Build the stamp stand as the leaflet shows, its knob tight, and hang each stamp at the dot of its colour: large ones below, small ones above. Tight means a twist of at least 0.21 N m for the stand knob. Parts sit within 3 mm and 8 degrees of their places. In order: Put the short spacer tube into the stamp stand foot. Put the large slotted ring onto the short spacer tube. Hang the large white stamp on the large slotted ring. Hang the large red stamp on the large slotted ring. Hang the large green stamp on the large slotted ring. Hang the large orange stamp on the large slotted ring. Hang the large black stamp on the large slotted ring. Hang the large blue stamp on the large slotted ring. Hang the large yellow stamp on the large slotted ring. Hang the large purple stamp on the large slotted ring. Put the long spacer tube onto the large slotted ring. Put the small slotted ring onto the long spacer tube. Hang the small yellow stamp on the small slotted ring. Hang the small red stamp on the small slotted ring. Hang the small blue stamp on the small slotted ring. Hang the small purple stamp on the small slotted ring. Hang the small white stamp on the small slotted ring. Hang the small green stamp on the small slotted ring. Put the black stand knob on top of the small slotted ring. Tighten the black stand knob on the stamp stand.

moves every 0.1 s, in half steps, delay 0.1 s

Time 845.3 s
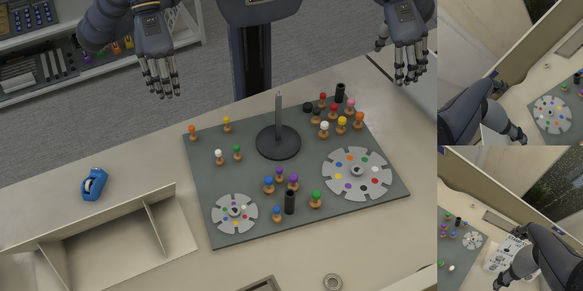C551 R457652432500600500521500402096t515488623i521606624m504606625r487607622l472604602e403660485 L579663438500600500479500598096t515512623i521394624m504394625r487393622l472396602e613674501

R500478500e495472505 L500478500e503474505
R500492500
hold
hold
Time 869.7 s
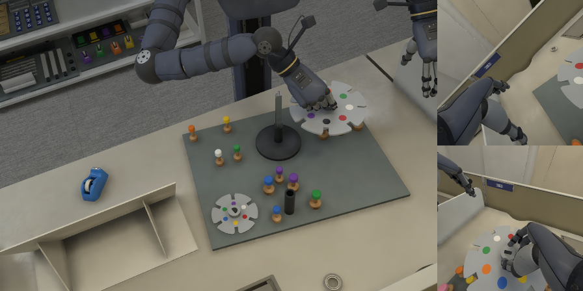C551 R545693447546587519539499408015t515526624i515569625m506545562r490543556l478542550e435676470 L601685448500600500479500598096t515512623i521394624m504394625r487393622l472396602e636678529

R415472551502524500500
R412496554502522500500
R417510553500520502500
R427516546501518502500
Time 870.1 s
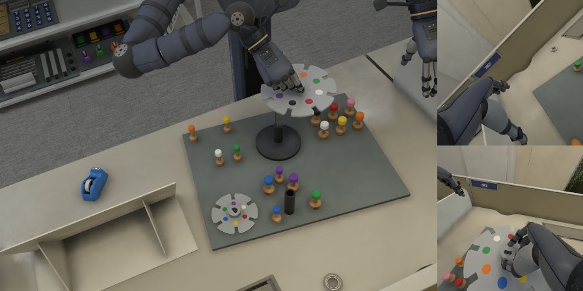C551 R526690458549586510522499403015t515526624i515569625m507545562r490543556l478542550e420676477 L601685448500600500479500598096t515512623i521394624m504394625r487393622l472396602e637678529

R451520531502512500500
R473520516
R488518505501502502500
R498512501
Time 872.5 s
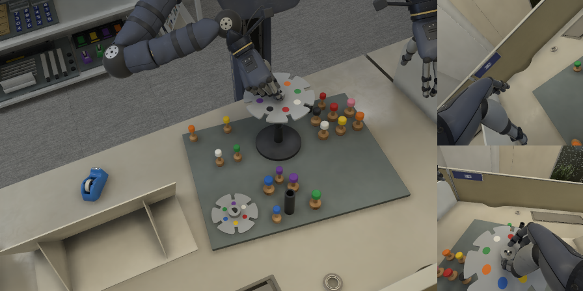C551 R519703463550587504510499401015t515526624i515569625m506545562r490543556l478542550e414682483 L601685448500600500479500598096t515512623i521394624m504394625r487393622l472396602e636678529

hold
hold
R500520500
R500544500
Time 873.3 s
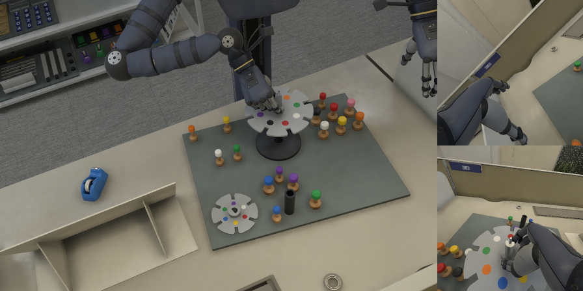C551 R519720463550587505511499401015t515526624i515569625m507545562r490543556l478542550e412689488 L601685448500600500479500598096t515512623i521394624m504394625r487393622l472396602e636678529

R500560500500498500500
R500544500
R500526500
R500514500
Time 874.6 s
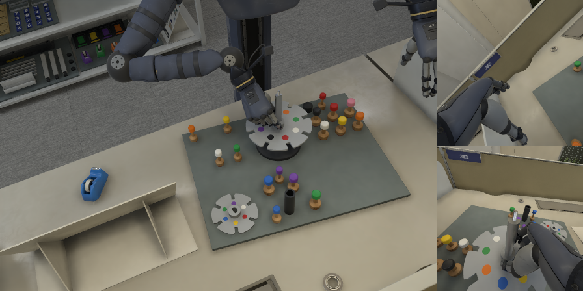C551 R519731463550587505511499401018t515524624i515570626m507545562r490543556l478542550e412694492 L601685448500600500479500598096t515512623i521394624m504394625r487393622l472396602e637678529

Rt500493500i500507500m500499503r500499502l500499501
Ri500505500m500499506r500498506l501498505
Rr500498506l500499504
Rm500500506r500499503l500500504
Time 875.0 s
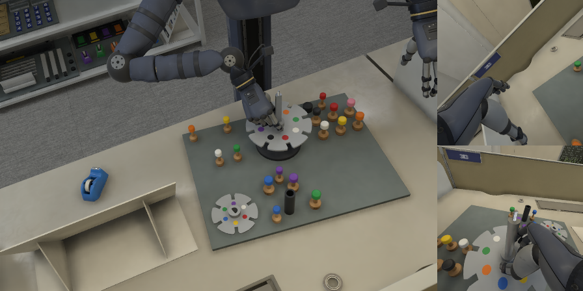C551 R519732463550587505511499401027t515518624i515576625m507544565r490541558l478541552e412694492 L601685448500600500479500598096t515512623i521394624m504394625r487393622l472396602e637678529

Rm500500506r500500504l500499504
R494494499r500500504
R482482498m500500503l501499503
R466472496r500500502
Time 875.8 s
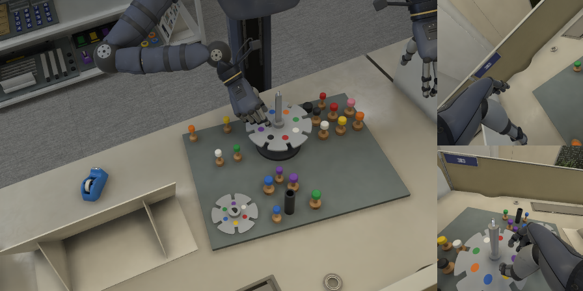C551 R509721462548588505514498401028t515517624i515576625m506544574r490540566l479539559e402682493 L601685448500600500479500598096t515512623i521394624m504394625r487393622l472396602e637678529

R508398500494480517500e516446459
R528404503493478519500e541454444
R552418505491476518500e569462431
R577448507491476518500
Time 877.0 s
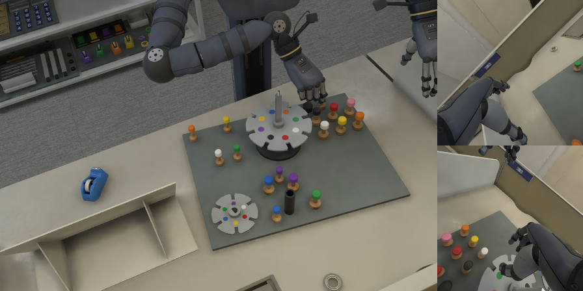C551 R546716465507600503559498419028t515517624i515576625m506544574r490540566l479539559e450678468 L601685448500600500479500598096t515512623i521394624m504394625r487393622l472396602e636678529

R544580507496486509500e546526505
R530564505497490505500
R514544501
R504528501500498500500
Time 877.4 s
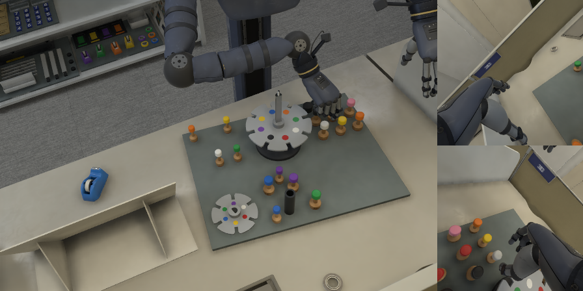C551 R554732466500600500567500426028t515517624i515576625m506544574r490540566l479539559e458683469 L601685448500600500479500598096t515512623i521394624m504394625r487393622l472396602e636678529

R500516500500500500500
R498508500
hold
hold
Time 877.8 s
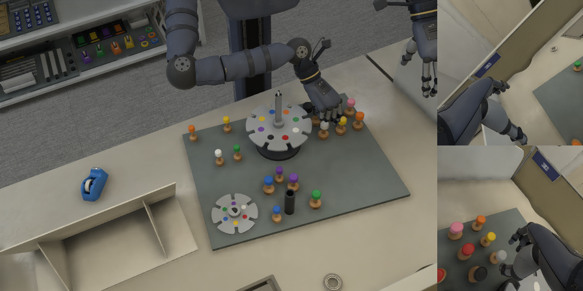C551 R555735466500600500567500426028t515517624i515576625m506544574r490540566l479539559e458684469 L601685448500600500479500598096t515512623i521394624m504394625r487393622l472396602e636678529

R500500500
hold
R500508500t500502500i500498500
R500522502t501509499i501491499m500500499r500500499l500500499
R500528502498500500500t500503500i500498500m499500500r500500501l500500501
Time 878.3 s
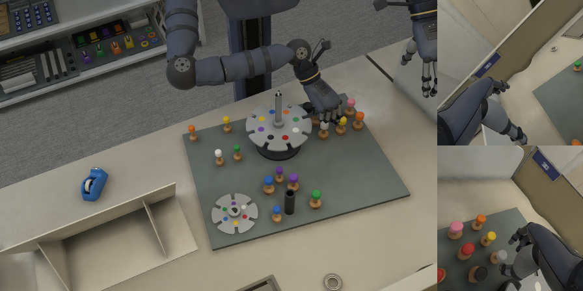C551 R555738466500600500567500426024t515519624i516573625m506544574r490540566l479539559e458686470 L601685448500600500479500598096t515512623i521394624m504394625r487393622l472396602e636678529

R500526500t501510499i501491499m500500499r500500499l500500499
R500518500t499498500i499502500m500500501r500500501l500500501
R498512501t500506499i500494499m500500499r500500499l500500499
Rt499496501i499504501m500500501r500500501l500500501
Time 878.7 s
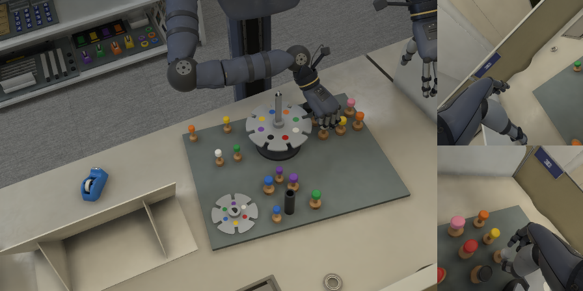C551 R555742466500600500567499426018t515524624i516570625m506544574r490540566l478539559e458688471 L601685448500600500479500598096t515512623i521394624m504394625r487393622l472396602e636678529

hold
R500500500
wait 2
Rt500506500i500494500
hold
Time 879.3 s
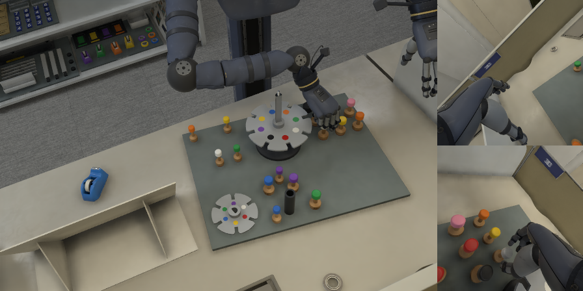C551 R554742466500600499567499426022t515521625i515572626m506544574r490540566l478539560e457688471 L601685448500600500479500598096t515512623i521394624m504394625r487393622l472396602e636678529

Rt500506500i500494500
Rt500505500i500494500
Rt500505500i500494500
Rt500500499i500497499
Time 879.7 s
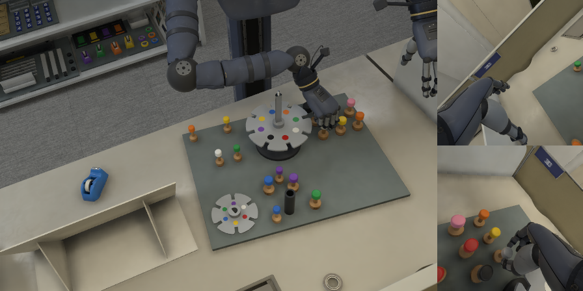C551 R554742466500600499567499426011t515528625i515565626m506544574r490540566l478539560e457688471 L601685448500600500479500598096t515512623i521394624m504394625r487393622l472396602e636678529

Rt501505498i501493498m500500499r500500499l501500499
R500500500t501511497i502488496m500500497r500500497l501500497
Rt501516496i502486496
Rm500500497r500500497l501500497
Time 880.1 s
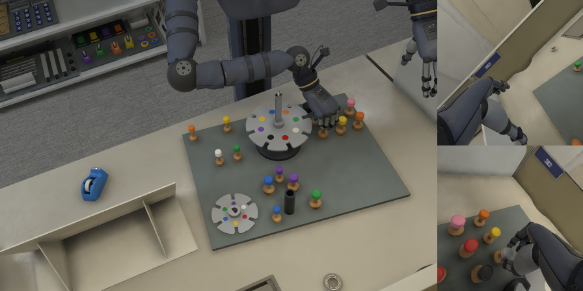C551 R554742466500600499567499426010t515528624i515563625m506544572r490540565l479539558e457688471 L601685448500600500479500598096t515512623i521394624m504394625r487393622l472396602e636678529

R501490496500498500500i502486496m500500497r500500497l501500497
R504476493500494500500m500500497r500500497
R509472482500486500500m500500497r500500497l500500498
R512478468500476500500m500500497r500500497l500500498e497468487
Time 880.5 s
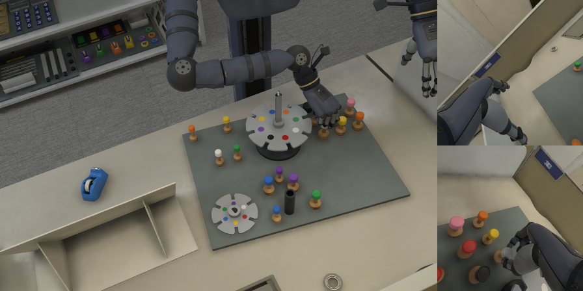C551 R555739465500600499570499428010t515529624i515563626m507544569r490540561l479539555e457686470 L601685448500600500479500598096t515512623i521394624m504394625r487393622l472396602e636678529

R510482459500470500500e493462486
R506484460502466500500m500500497r500501497l500501498
R497484464502466500500
R485484468500466500500m500500497
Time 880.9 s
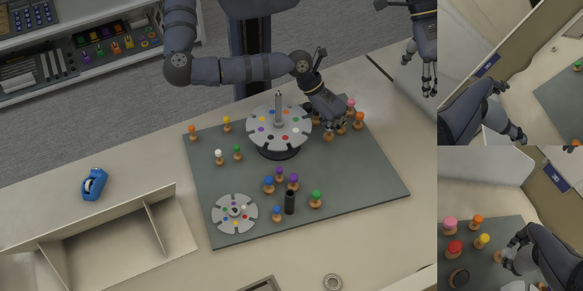C551 R557735457500600500584500446010t515529624i515563626m507544565r490540558l479540552e455678467 L601685448500600500479500598096t515512623i521394624m504394625r487393622l472396602e637678529

R477486469500466500500
R467486473500468498500m500501498r499501499l500501499
R462486478500470498500
R461488482500472500500
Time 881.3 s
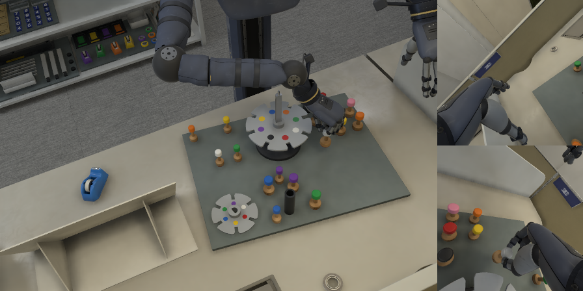C551 R551732450500600500595500469010t515529624i515563626m507545563r490541557l478541551e448673466 L601685448500600500479500598096t515512623i521394624m504394625r487393622l472396602e637678529

R465490491500478500500t502515496r500502499l500501500
R471496501500488500500
R478500507
R486500507
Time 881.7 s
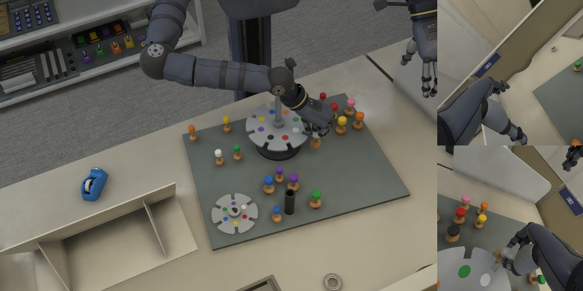C551 R544730449500600500598500482010t515529624i515563626m507545562r490543556l478542551e442672467 L601685448500600500479500598096t515512623i521394624m504394625r487393622l472396602e637678529

hold
R498500501
hold
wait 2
R498500501499500498500e496494499
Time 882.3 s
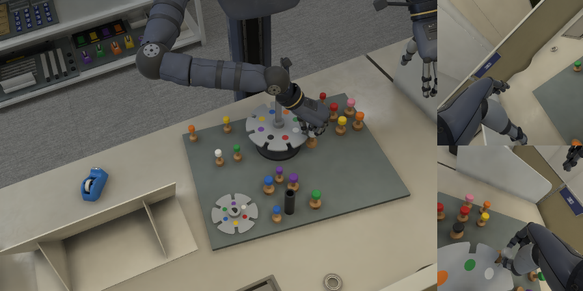C551 R543730450500600500598500481010t515529624i515563626m507545562r490543556l478542551e441672467 L601685448500600500479500598096t515512623i521394624m504394625r487393622l472396602e637678529

R495500503499498496500
R488498505
R481498510
R476500513
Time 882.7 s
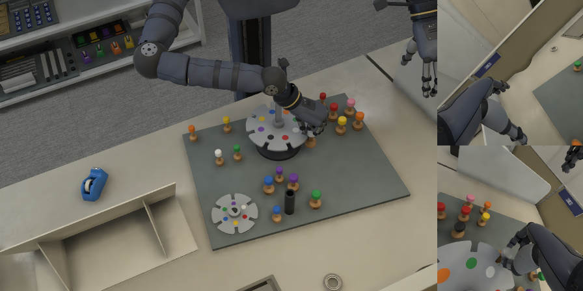C551 R542730450502600499598498482010t515529624i515563626m507545562r490543556l478542551e439671468 L601685448500600500479500598096t515512623i521394624m504394625r487393622l472396602e636678529

R477502511
R486504507
R493508502
R498506501500500500500
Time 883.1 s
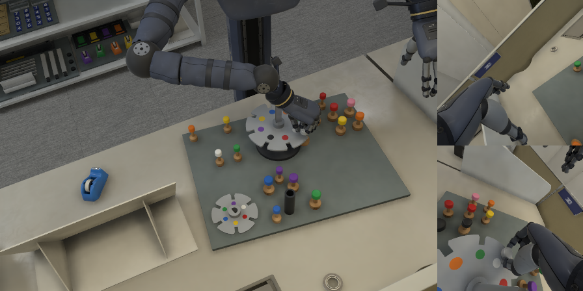C551 R537731452502600499598498482010t515529624i515563626m507545562r490543556l478542551e434671469 L601685448500600500479500598096t515512623i521394624m504394625r487393622l472396602e636678529

hold
hold
Rt500507498i501492498
Rt500499500i500499500
Rt500498500i500501500
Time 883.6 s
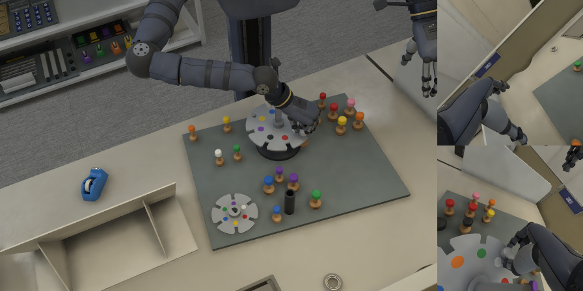C551 R537732453502600499598498482011t515528624i515564626m507545562r490543556l478542551e434672469 L601685448500600500479500598096t515512623i521394624m504394625r487393622l472396602e636678529

Rt500498500i500503500
Rt500497500i500504500
Rt500494500i500508500m500500502r500499502l500499501
Rt500495500i500506500m500499506r500496503l501498505
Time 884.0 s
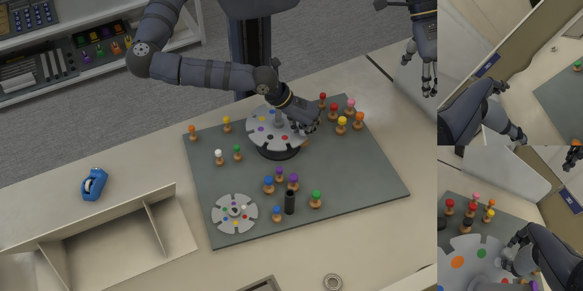C551 R537732453502600499598498482016t515525624i515568626m507545562r490543556l478542551e434672469 L601685448500600500479500598096t515512623i521394624m504394625r487393622l472396602e636678529

Rt500497500r500499505l500499503
Rm500500506r500499503l501499505
Ri500500499m500500506r500501505l501499504
R502488500
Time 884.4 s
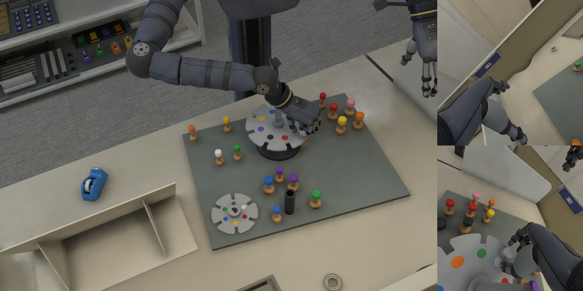C551 R537732453502600499598498482022t515521624i515573626m507544571r490541561l479540557e434672469 L601685448500600500479500598096t515512623i521394624m504394625r487393622l472396602e636678529

R501468502m499499503r500501503l500499502
R514458518500502500500r500500502
R537460542500506500500m500500501l500500501
R558472564500508502500
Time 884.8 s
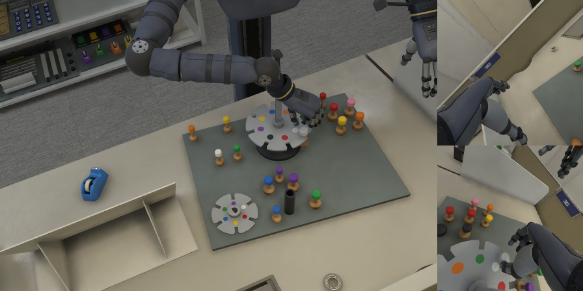C551 R541724457502600499598498480022t515521624i515573625m506543574r490541565l478539559e437669468 L601685448500600500479500598096t515512623i521394624m504394625r487393622l472396602e636678529

R567486577500508502500r500499501
R569502579501510502500e575512490
R567518579501510502500e580522495
R562532573500508500500e578532503
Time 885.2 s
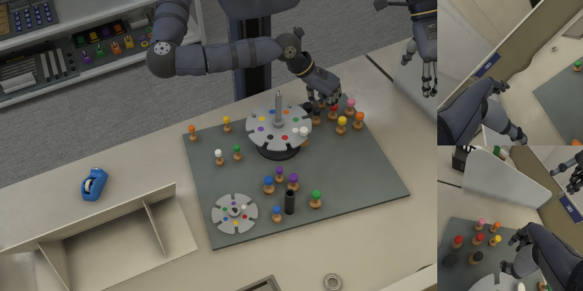C551 R556724474500600500596500473022t515521624i515573625m506544574r490540566l479539559e453672466 L601685448500600500479500598096t515512623i521394624m504394625r487393622l472396602e636678529

R554542563500508500500
R538544545
R519538523500502500500
R504528507
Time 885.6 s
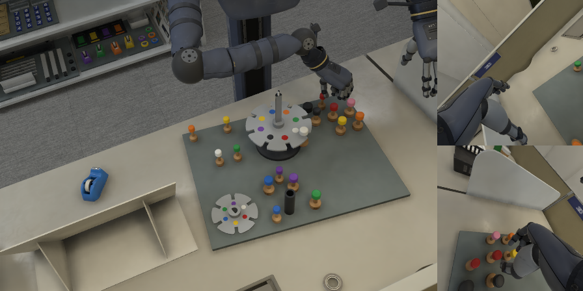C551 R564732484500600500595500470022t515521624i515573625m506544574r490540566l479539559e463678467 L601685448500600500479500598096t515512623i521394624m504394625r487393622l472396602e636678529

R500516502
R500508500
hold
hold
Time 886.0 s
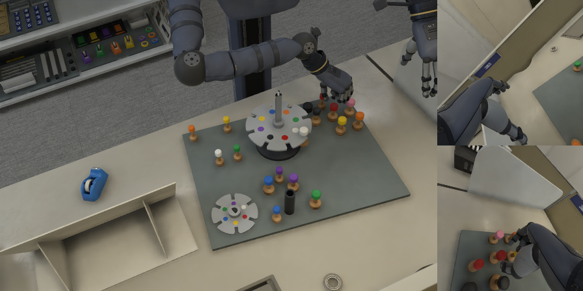C551 R565735484500600500595500469022t515521624i515573625m506544574r490540566l479539559e464681468 L601685448500600500479500598096t515512623i521394624m504394625r487393622l472396602e636678529

hold
hold
R498514501
R498528501500502500500
R498530501
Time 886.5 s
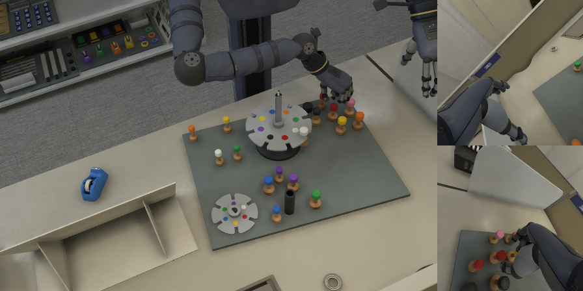C551 R564737484500600500595500469022t515521624i515573625m506544574r490540566l479539559e464683469 L601685448500600500479500598096t515512623i521394624m504394625r487393622l472396602e637678529

R500522500
R500514500
R500508500
hold
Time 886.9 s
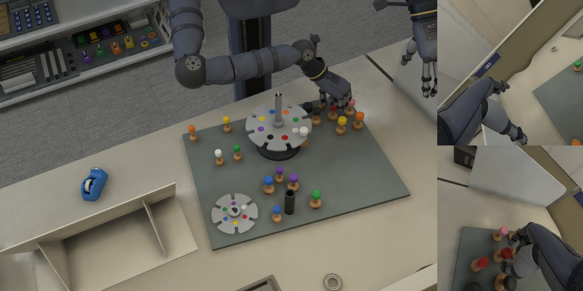C551 R564742484500600500595500469022t515521624i515573625m506544574r490540566l479539559e464685470 L601685448500600500479500598096t515512623i521394624m504394625r487393622l472396602e637678529

hold
hold
Rt500505500i500497500
hold
Rt500505500i500497500
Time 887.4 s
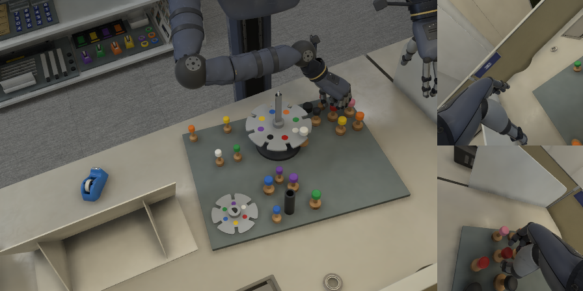C551 R564742484500600500595500469017t515525624i515571625m507544574r490540566l479539559e464685470 L601685448500600500479500598096t515512623i521394624m504394625r487393622l472396602e637678529

Rt500504500i500497500
Rt500504500i500497500
Rt500504500i500497500
Rt500504500i500497500
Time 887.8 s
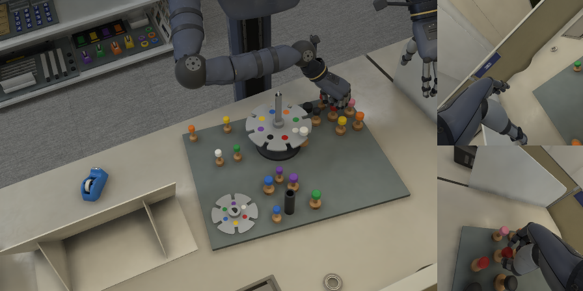C551 R564742484500600500595500469011t515529624i515568625m507544574r490540566l479539559e464685470 L601685448500600500479500598096t515512623i521394624m504394625r487393622l472396602e637678529

Rt500501500i500496500
R497488497t500502499i500498499
R493468488t501508497i501493498m500500498r500500498l500500498e490476489
R483452469t501514496i501489497m500500497r500500497l501500497e477462484
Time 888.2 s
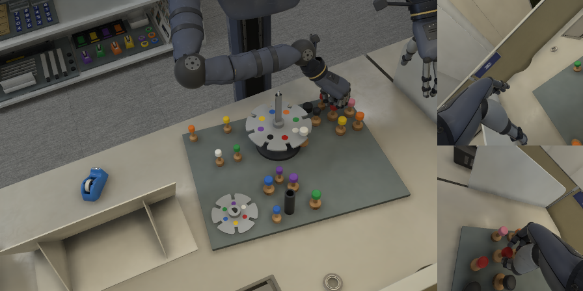C551 R564740484500600500595500469010t515530624i515567625m507544574r490540566l479539559e463684470 L601685448500600500479500598096t515512623i521394624m504394625r487393622l472396602e637678529

R470442447i501488497m500500497r500500497e461450482
R461436433m500500497r500500497l501501497e451444484
R459434426i502487497m500500497r500500497e448446487
R459436426m500500497r500500497l500500498e451450492
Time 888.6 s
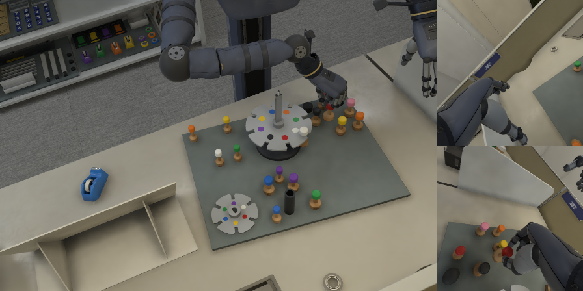C551 R556725469500600500595500469008t515531624i515566625m507544570r490540561l479540555e453671465 L601685448500600500479500598096t515512623i521394624m504394625r487393622l472396602e637678529

R459436426t501513496m500500497r500500497l500500498e451454496
R458436428e455456499
R458436428m500500497r500501497l500501498e463462501
R459436426e468466502
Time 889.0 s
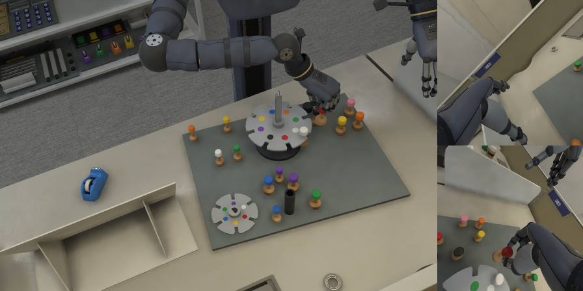C551 R548713455500600500595500469008t515531624i515566625m507544567r490540559l479540553e445664465 L601685448500600500479500598096t515512623i521394624m504394625r487393622l472396602e636678529

R459436426m500500497l500501498e470464503
R459436426m500501498r499501499
R457436425
R456454429
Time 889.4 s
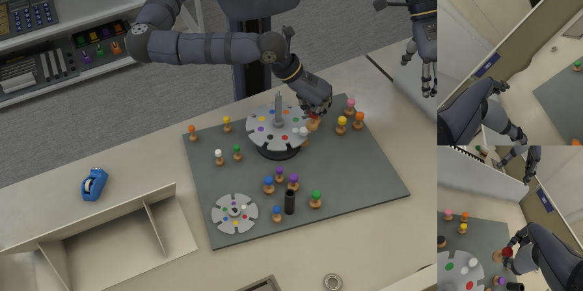C551 R537697437500600500595500469009t515532624i515566625m507545563r490541556l478541551e438655466 L601685448500600500479500598096t515512623i521394624m504394625r487393622l472396602e636678528

R452490435m500500499r500502499l500501500
R459534457
R476576490
R489598512e485544509
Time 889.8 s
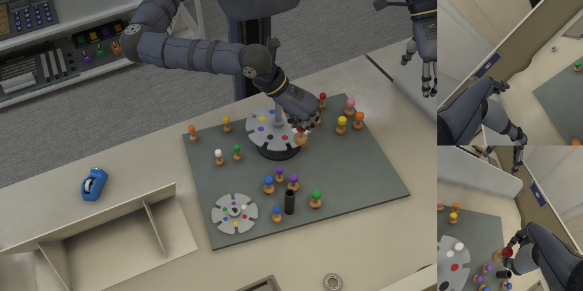C551 R529700427500600500595500469009t515532624i515566625m507545562r490543556l478542551e435657467 L601685448500600500479500598096t515512623i521394624m504394625r487393622l472396602e636678528

R495604521e487540509
R494600523
R494594523
R494570523
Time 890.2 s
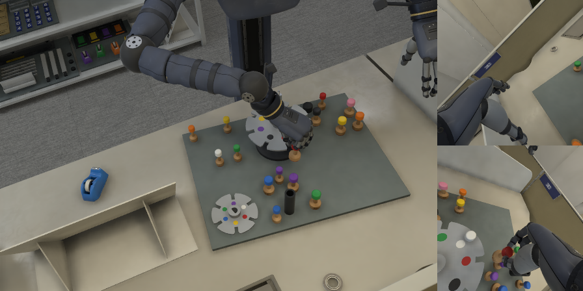C551 R528725432500600500595500469009t515532624i515566625m507545562r490543556l478542551e432669469 L601685448500600500479500598096t515512623i521394624m504394625r487393622l472396602e637678529

R494540525
R494516523
R496504516
R498500508
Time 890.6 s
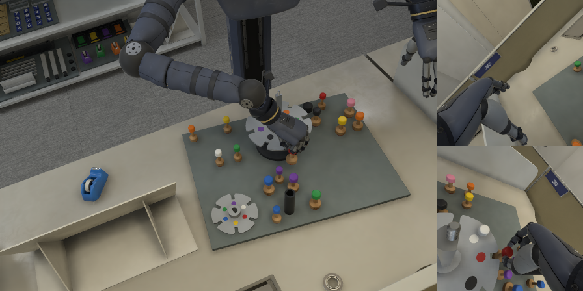C551 R527731437500600500595500469009t515532624i515566625m507545562r490543556l478542551e429672471 L601685448500600500479500598096t515512623i521394624m504394625r487393622l472396602e636678529

R499500504
hold
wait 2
R498500501499498498500
R495500503499498496500
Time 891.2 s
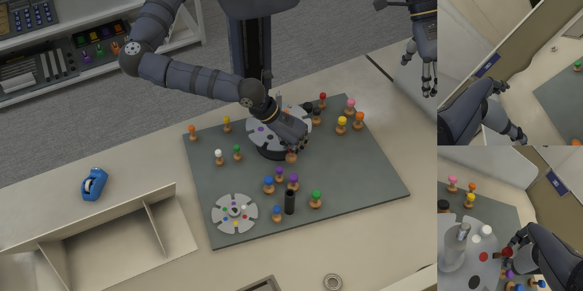C551 R527731437500600500595500469009t515532624i515566625m507545562r490543556l478542551e429672471 L601685448500600500479500598096t515512623i521394624m504394625r487393622l472396602e636678529

R495498503500500494500
R495498505498500493500
R493498511
R494498517499500498500
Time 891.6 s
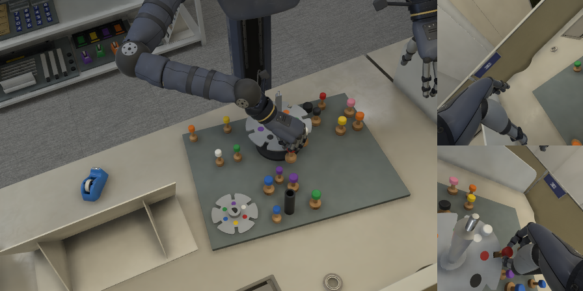C551 R526731438504600499595496469009t515532624i515566625m507545562r490543556l478542551e426673472 L601685448500600500479500598096t515512623i521394624m504394625r487393622l472396602e636678529

R494500523
R494502525
R496504517
R496506509
